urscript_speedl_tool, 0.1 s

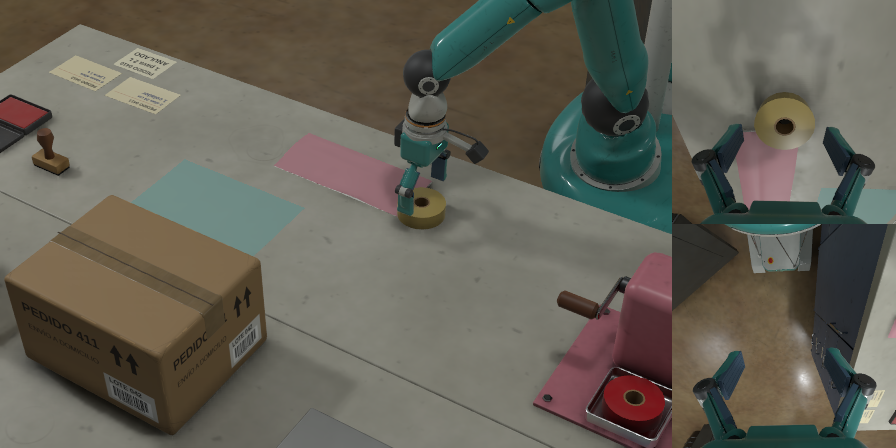R 224 925 1913, 0 100 0, -55 0 -83, 96. L 116 1142 1439, 0 100 0, -55 0 -83, 96. Camera 1182, -1 64 77, 100 2 0

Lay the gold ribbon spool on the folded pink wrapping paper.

speedl(in_tool([0.000, 0.000, 0.000, 0.00, 0.00, 0.00]), a=5) # right
rq_move(0) # right
speedl(in_tool([0.006, -0.005, 0.081, 0.00, 0.00, 0.00]), a=5) # left
rq_move(0) # left
